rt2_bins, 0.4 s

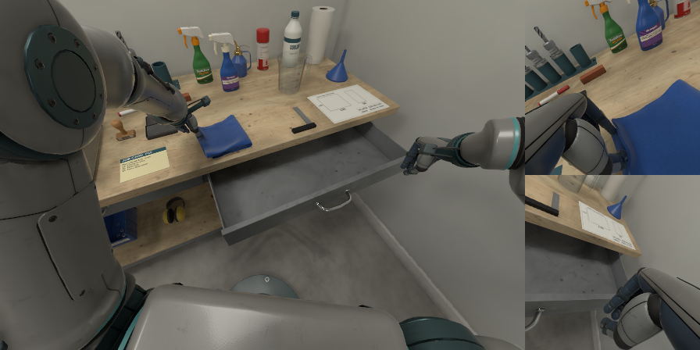R 458 -357 230, 0 -1 -100, 98 -18 0, 5, tips 15 38 122, 21 58 122, 4 58 123, -12 58 120, -27 60 108. L 585 283 191, 13 -17 -98, -81 -59 0, 10, tips 15 -27 122, 15 -68 123, 6 -36 87, -9 -32 78, -19 -32 70. Camera 122 7 609, 58 6 -81, 10 -100 0

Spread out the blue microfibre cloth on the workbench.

0 128 128 128 128 128 128 241 128 128 128 128 128 128 128 128 128 128 128 128 128 128 128 127 129 111 128 128 128 228 128 128 128 128 128 128 128 128 128 128 128 128 128 128 128
